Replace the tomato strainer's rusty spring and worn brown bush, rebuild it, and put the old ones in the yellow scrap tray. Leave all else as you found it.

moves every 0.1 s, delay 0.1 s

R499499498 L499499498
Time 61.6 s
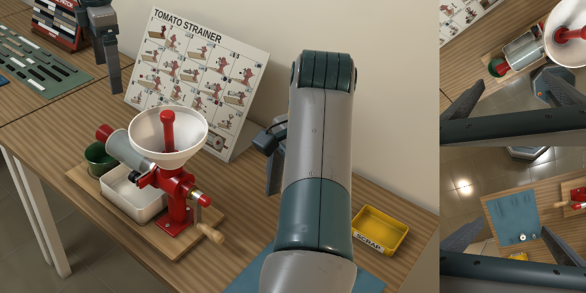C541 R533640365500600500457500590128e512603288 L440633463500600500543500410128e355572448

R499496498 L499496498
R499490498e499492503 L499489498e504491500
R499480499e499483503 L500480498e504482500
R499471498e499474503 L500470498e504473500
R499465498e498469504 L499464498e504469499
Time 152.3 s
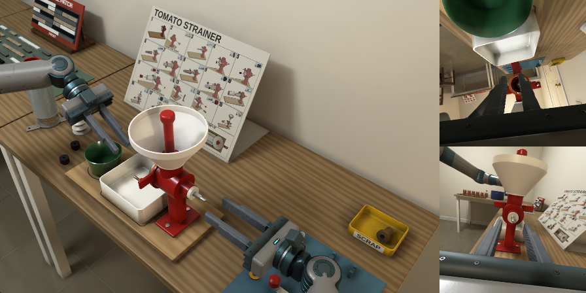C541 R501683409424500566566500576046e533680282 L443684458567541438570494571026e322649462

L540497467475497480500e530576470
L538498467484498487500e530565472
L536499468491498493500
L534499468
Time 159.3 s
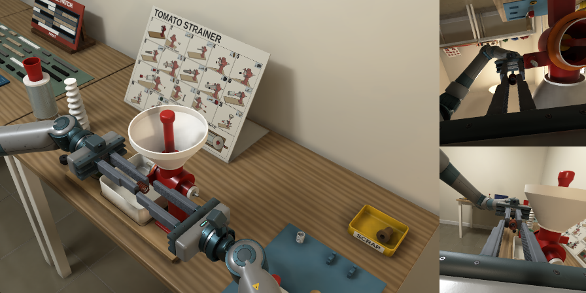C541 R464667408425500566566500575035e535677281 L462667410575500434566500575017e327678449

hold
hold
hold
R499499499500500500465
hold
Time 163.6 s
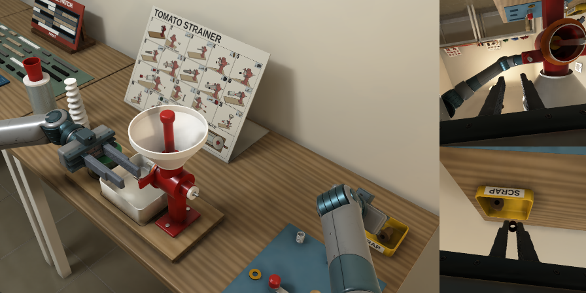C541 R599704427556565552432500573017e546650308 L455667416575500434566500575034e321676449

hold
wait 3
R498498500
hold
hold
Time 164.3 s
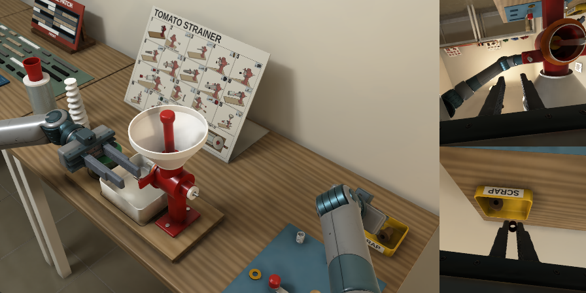C541 R599704427556564552432500573017e545650309 L455667416575500434566500575034e321676448

hold
R500499499
hold
R500501499
R503510502
R505520505
R506527506
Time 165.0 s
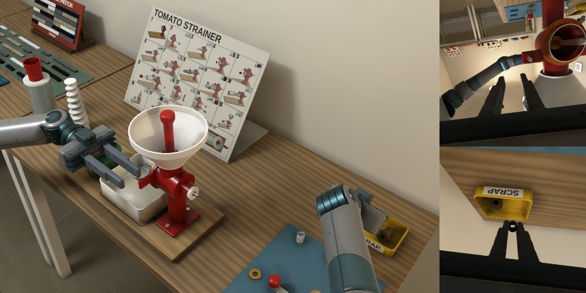C541 R599705428556564552432500573017e545650309 L455667416575500434566500575034e321676449

R505529504
R502524502
R501517500
R500510499
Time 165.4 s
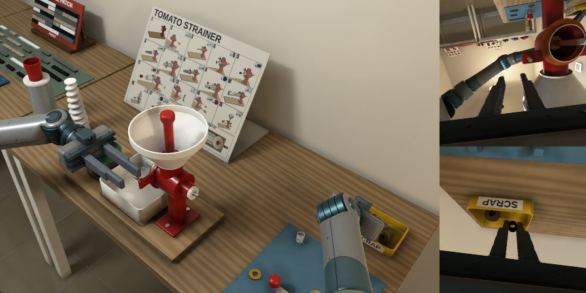C541 R601714430556565552432500573017e543654313 L455667416575500434566500575034e321676449

R499505499500500499514
R499501499500500499507
hold
R499499499500500500500
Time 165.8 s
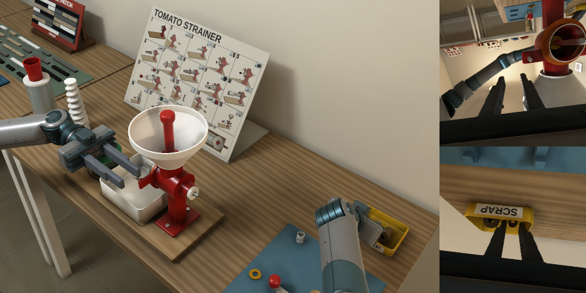C541 R601717429556564552432500573024e542656313 L455667416575500434566500575034e321676449

hold
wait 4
R496485496
R491473492500501501504
R482465488500507505500
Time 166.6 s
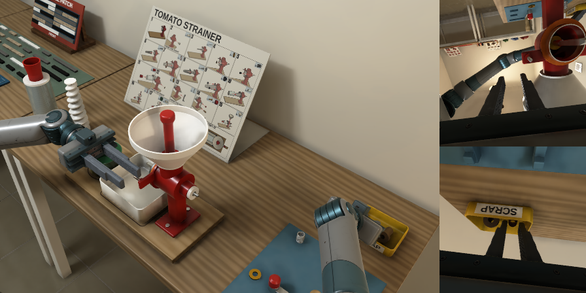C541 R600715429556564552432500573024e543656313 L455667416575500434566500575034e321676448

R475467485500515511500
R467477486500525518500
R462487487500533523500
R457495488499538527500
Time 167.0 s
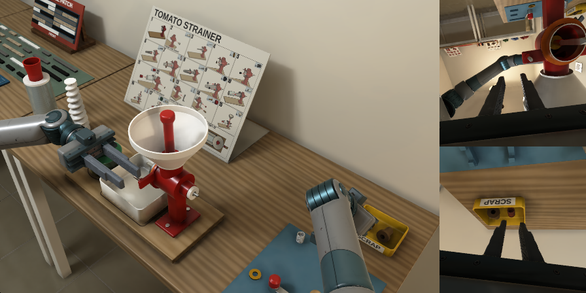C541 R593706425556571543445492583028e545651311 L455667415575500434566500575034e321676448

R455499488499541528505
R454499488499542529500
R452499489499542529500
R451498489499542530500
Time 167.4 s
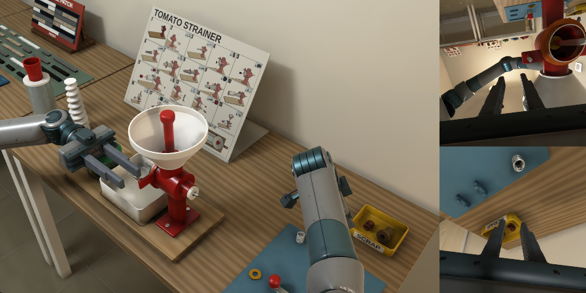C541 R580705422546586521489482598033e542650321 L455667416575500434566500575034e321676449

R450499490498542530500
R451498490498542530500
R452497492498540528504
R458497493499534524500
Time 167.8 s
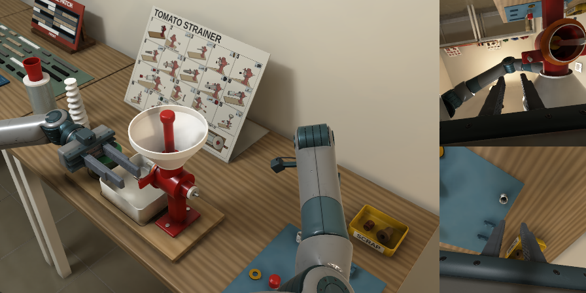C541 R565705419521598504539488591034e538650331 L455667416575500434566500575034e321676449

R466497495499527519497
R478498496500518513500
L500499499
hold
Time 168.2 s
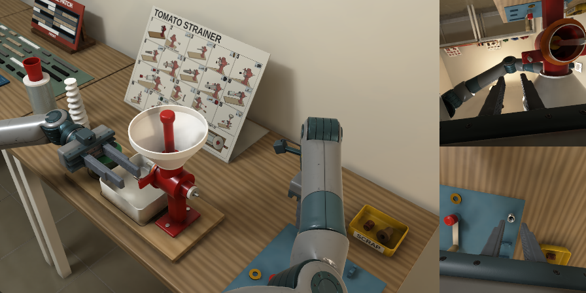C541 R555704418502600500564499577034e535651335 L455667416575500434566500575034e321676449

hold
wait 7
R501499498
hold
hold
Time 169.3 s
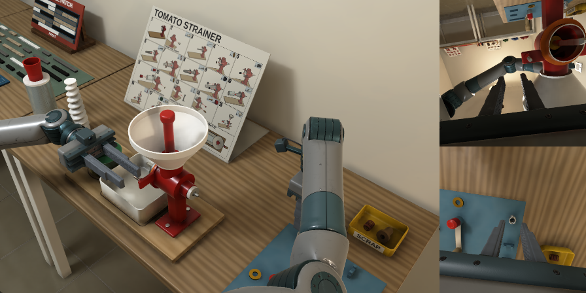C541 R554704418500600500566500575034e535651335 L455667416575500434566500575034e321676449

R500499499
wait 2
R499509499
R498519499
R498529498
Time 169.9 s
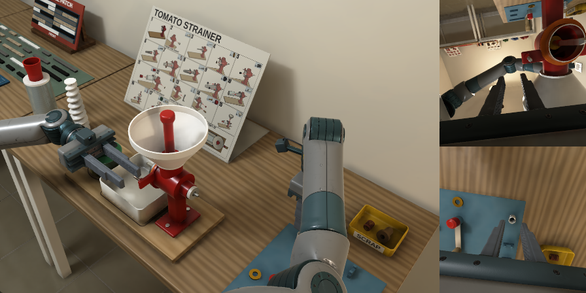C541 R555705418500600500566500575034e535651335 L455667416575500434566500575034e321676449

R499531498
R499527498
R499521498
R499512499
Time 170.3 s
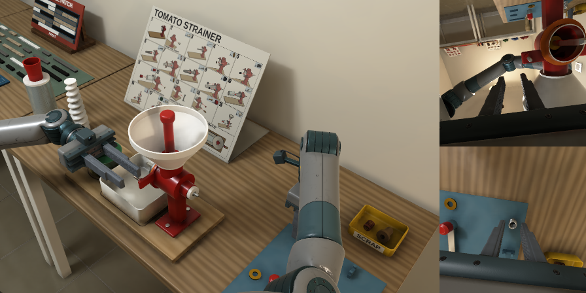C541 R554714417500600500566500575034e534655335 L455667416575500434566500575034e321676449

hold
R500502499
R500500499
R500499499500500500465
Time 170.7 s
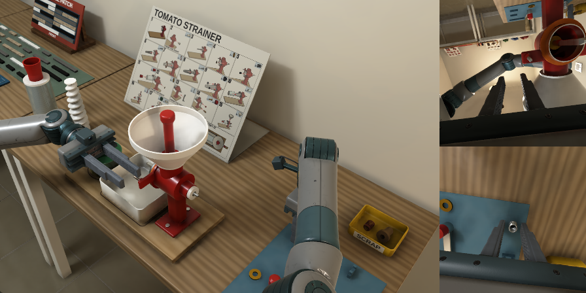C541 R554717417500600500566500575034e533657335 L455667416575500434566500575034e321676449

hold
hold
hold
hold
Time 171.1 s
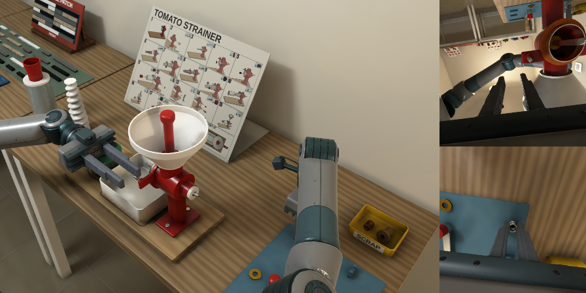C541 R554717418500600500566500575017e533657335 L455667416575500434566500575034e321676449

hold
R500485499e499496504
R499470498e502490503
R493452496502500503500e507485498
R485442492506500507500e515481486
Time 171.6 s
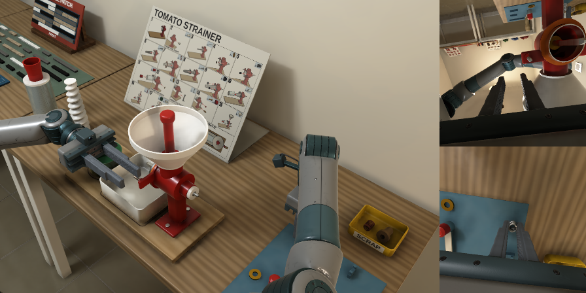C541 R554714418500600500566500575018e533656335 L455667416575500434566500575034e321675448

R467443484513500515500e521491464
R450449475520500523500
R436456467525500530500
R430458464527499534500
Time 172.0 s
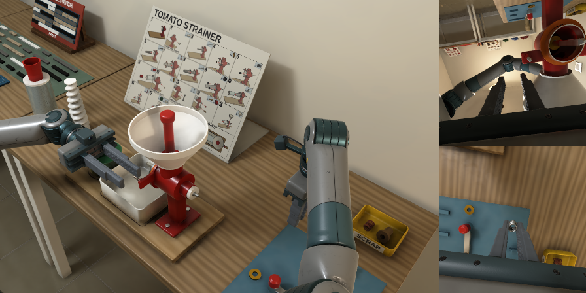C541 R546697414489599512566499575018e539653325 L455667416575500434566500575034e321676448

R425459466529499535500
R422460470529499536500
R418463478530499536500
R415466486530499536500e467562451
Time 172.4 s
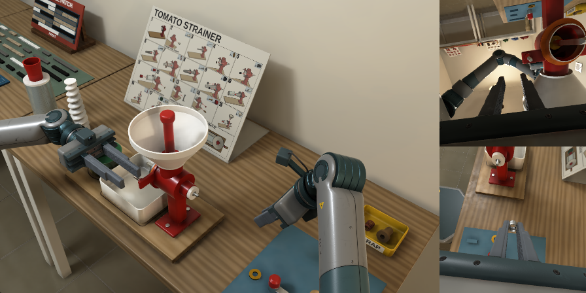C541 R524685404457581539566499575017e541665301 L455667416575500434566500575034e321676448

R413469492530499536500
R412470496530499536500
R413470498530500536500
R416471500528500534500
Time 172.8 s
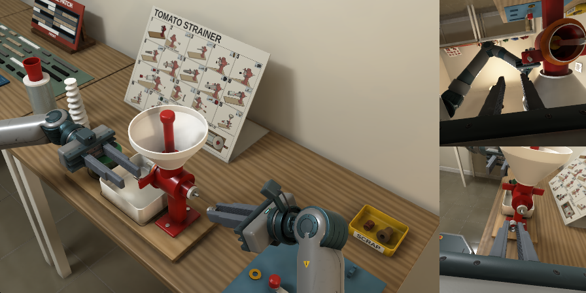C541 R497676401432544559565499576017e529685287 L455667416575500434566500575034e321676449

R426477507522500527500
R436484516516500519500
R450490522
R461495523
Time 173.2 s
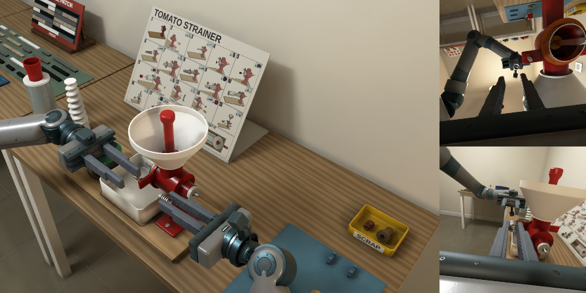C541 R473668403424506565565500576017e510704285 L455667416575500434566500575034e321676449

R476497516
R487499508
hold
hold
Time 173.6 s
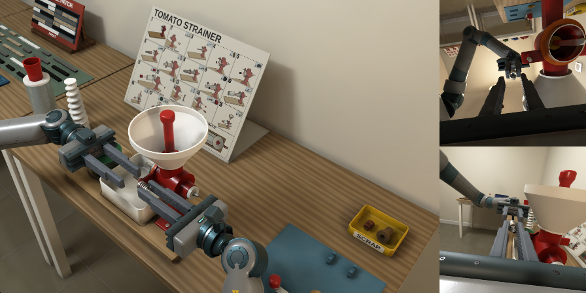C541 R463667409424500565565500576017e504708291 L455667416575500434566500575034e321676449

hold
L509499491
L517499485
L521499481
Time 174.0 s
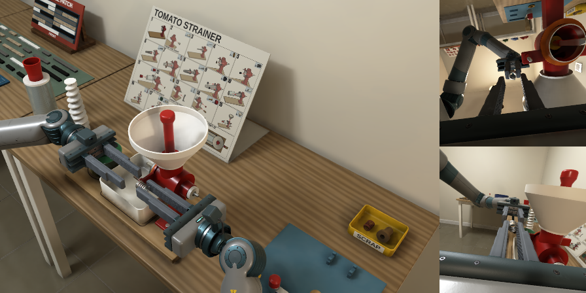C541 R463667409424500565565500576017e504708291 L456667415575500434566500575034e321676449

L518499483
L511499489
L505499493
L502499497
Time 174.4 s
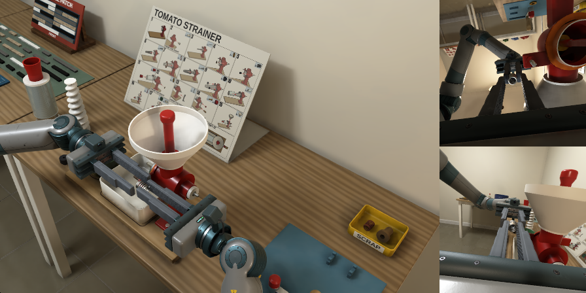C541 R463667409424500565565500576017e504708291 L462667410575500434566500575034e327678449

hold
hold
L500499499500500500465
hold
hold
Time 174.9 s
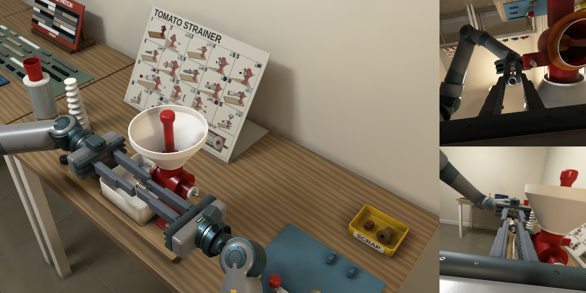C541 R463667409424500565565500576017e504708291 L462667410575500434566500575029e327678449

hold
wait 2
R499499499500500500517
hold
hold
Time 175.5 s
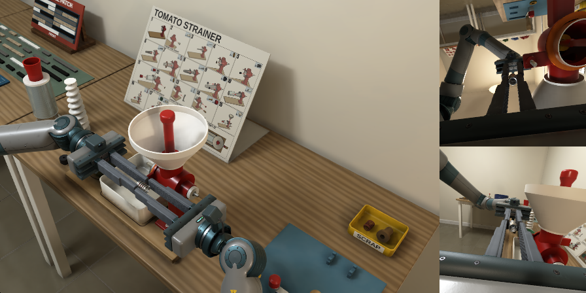C541 R463667409424500566566500576034e504708291 L462667410575500434566500575017e327678449

hold
R504499495e498501499 L494500504
R511499489 L485502513
R521499481 L472504526
R529499473 L460506538
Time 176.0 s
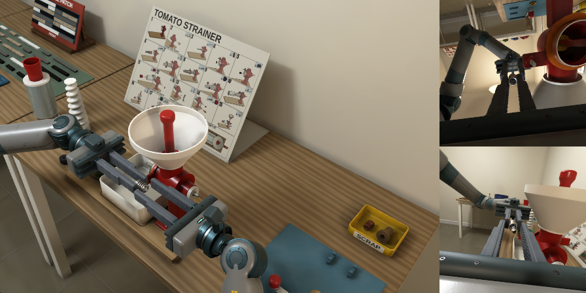C541 R464667408425500566566500575034e503708291 L461668411575500434566500575017e326677449

R532499471 L451507547
R529499474 L447508552
R520499481 L452511555
R512499488 L464514556
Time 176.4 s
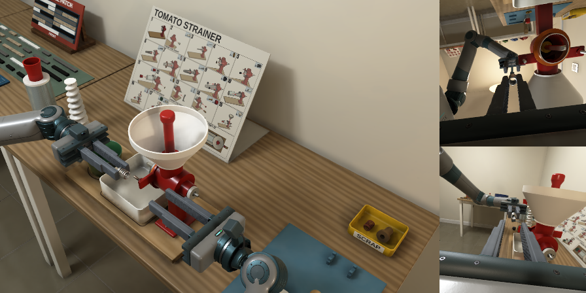C541 R473667401425501566566500575034e506706283 L447670425575500434566500575017e314674447

R505499494 L483520557e511508500
L504526558e534518504
L520528552501500500500e548521507
L530526542
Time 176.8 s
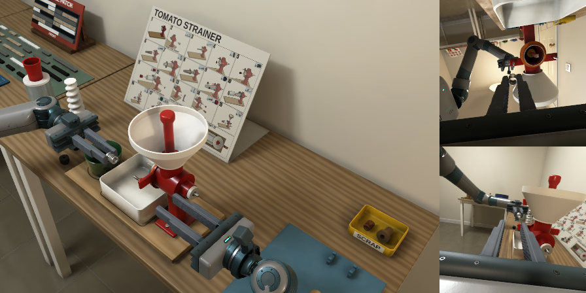C541 R476667398425501566566500575034e507705280 L439676443575499434566500575017e314674446

L533520523
L534512503
L530506489
L524502485
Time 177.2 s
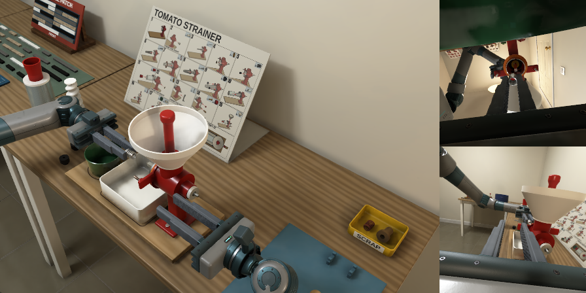C541 R476667398424501566566500576034e507705280 L448683453575500434566500575017e328680448

L518500486
L514499488
L510499490
hold
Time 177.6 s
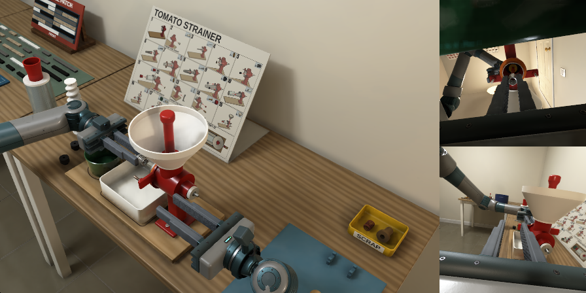C541 R476667398424500566566500576034e507705280 L455684449575500434566500575017e333682448

hold
hold
hold
L507499492
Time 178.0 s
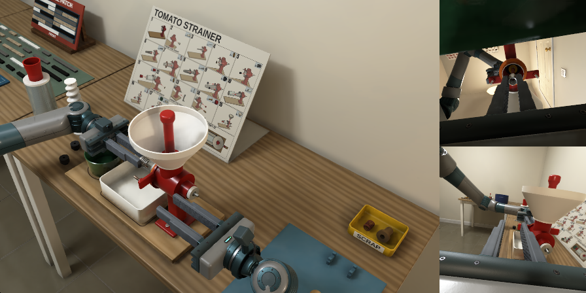C541 R476667398424500566566500576034e507705280 L457684448575500434566500575017e333682448

L515499486
L522498479
L526498477
L527498476
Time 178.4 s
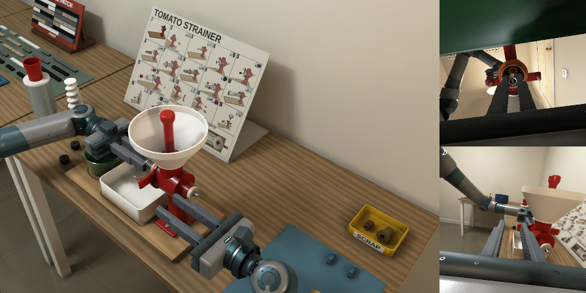C541 R476667398424500566566500576034e507705280 L461684444575500434566500575017e335683447

L526498476
L523498478
L519498482
L516498485
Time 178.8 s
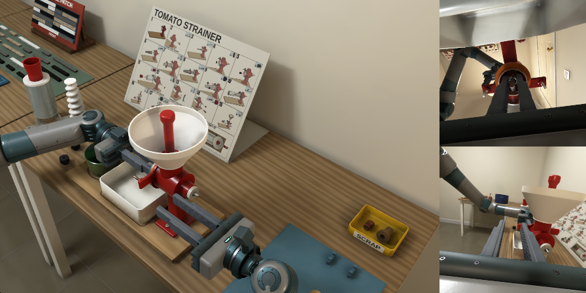C541 R476667398424500566566500576034e507705280 L469684437575500434566500575017e340686447

L512498488e509500501
L508499491
L504499494500500500515
L502499497500500500508
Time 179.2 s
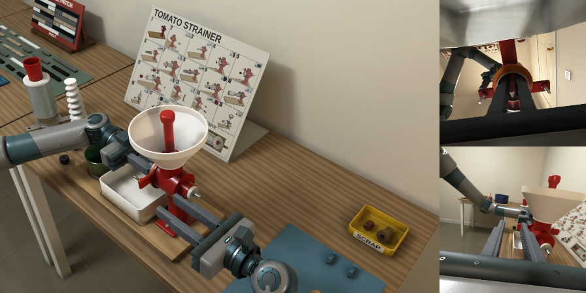C541 R476667398424500566566500576034e507705280 L473683434575500434566499575019e343686446

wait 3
L499499499
hold
hold
L489499508
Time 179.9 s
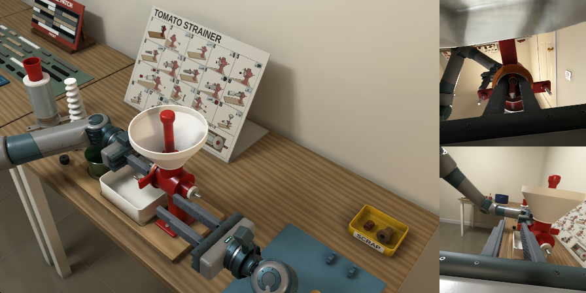C541 R476667398424500566566500576034e507705280 L474683433575500434566500575025e344686447

L479499517
L467499527
L460498533
L456498536
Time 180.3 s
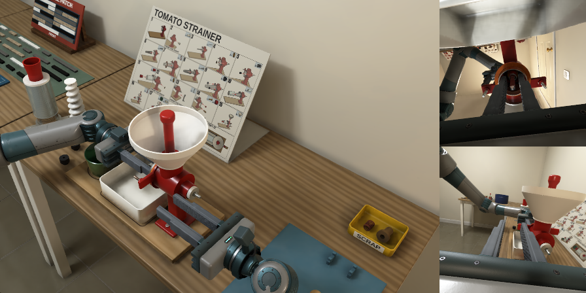C541 R476667398424500566566500576034e507705280 L467683439575500434566500575025e340685447

L455498537503500502504
L457499536510501508500
L459500536519502515507
L460501535527502522500
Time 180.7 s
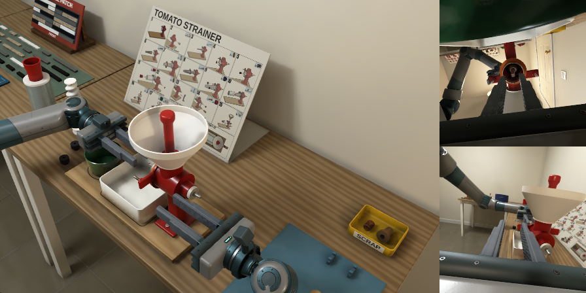C541 R476667398424500566566500576034e507705280 L454683450575507434566498575034e332680449

L461502536533503527505
L460502538536502530500
L459501540538503531505
L458500542538502531500
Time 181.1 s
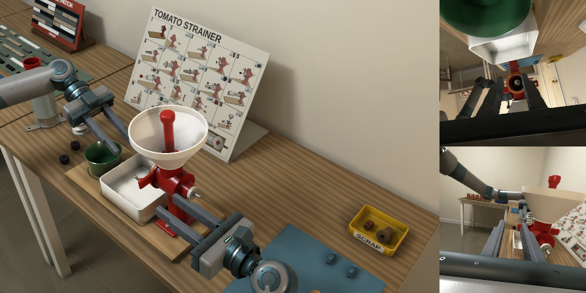C541 R476667398425500566566500576034e507705280 L442684462565548442570492571044e325662458

L457499543539502531505
L457499544539502531500
L458499545539503531504
L459503546538503531500e515469512
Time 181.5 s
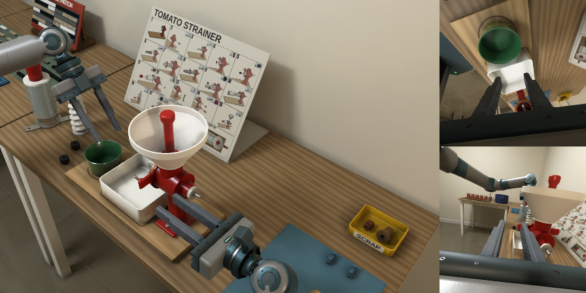C541 R476667398424500566566500576034e507705280 L428685475541586469575488565053e323646463

L460506548538502531505
L461510548538502531500
L463512548538503531505
L464512548538503531500
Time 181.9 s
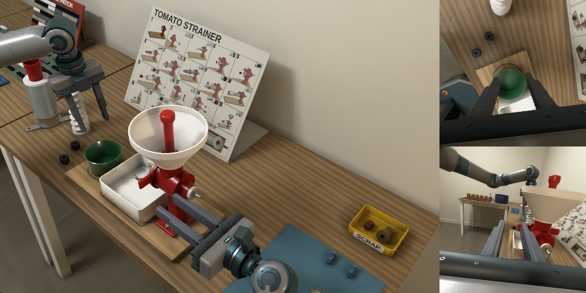C541 R476667398424500566566500576034e507705280 L416688490509599507581488558063e327637467

L465511547539503531505
L465510547539503531500
L467509544537503530500
L472507537532503526500e520508502
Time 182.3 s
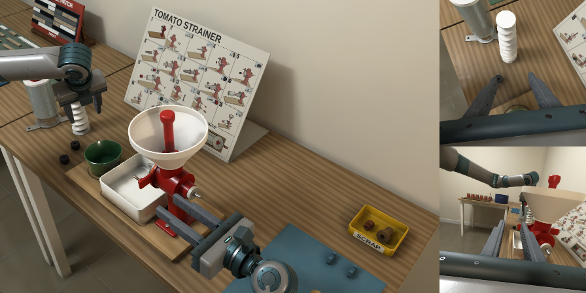C541 R476667398424500566566500576034e507705280 L404691506479586546585493552068e333637468

L479504528525502521500
L487502517517502514500
L493501508509501507505
L497500502
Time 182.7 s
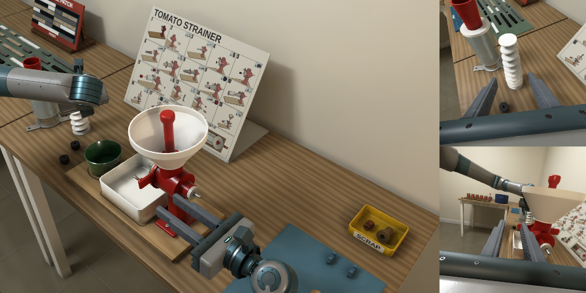C541 R476667398424500566566500576034e507705280 L398693515463565567587499549068e338639469

L499500499501500501497
hold
hold
L500499499
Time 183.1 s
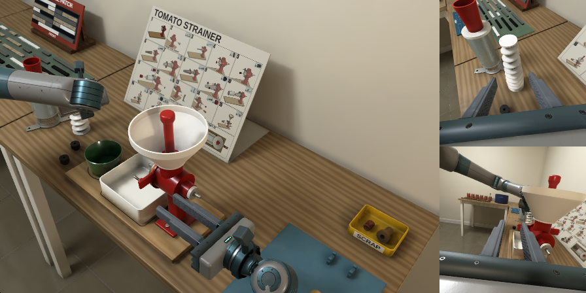C541 R476667398424500566566500576034e507705280 L397693515462563568587499549070e338640469

L500499499
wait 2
L496505507
L492512515
L488519522
L487522524
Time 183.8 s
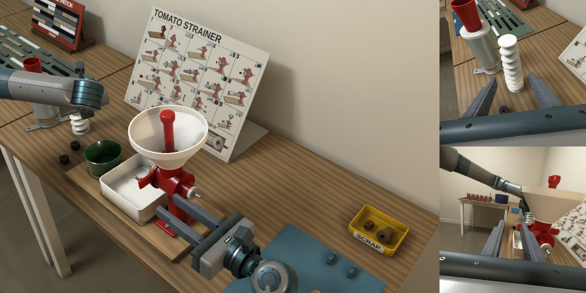C541 R476667398424500566566500576034e507705280 L397695517462563568587499549070e338640468

L487522523
L488519521
L490515517
L492511513
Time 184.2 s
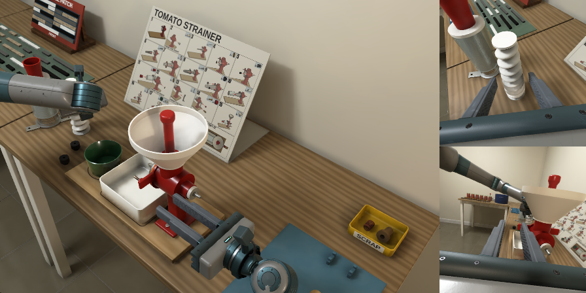C541 R476667398425500566566500575034e507705280 L393702525462563568587500549070e336642467

L495506507
hold
L499500500
hold
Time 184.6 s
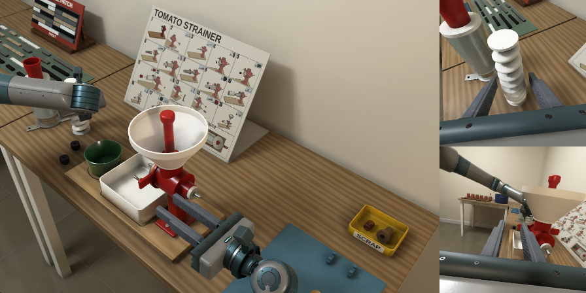C541 R476667398424500566566500576034e507705280 L391705528462563568587500549070e335643467

L500499499500501500460
L500499499500500500460
L500499499500500500460
L500499499500500500490
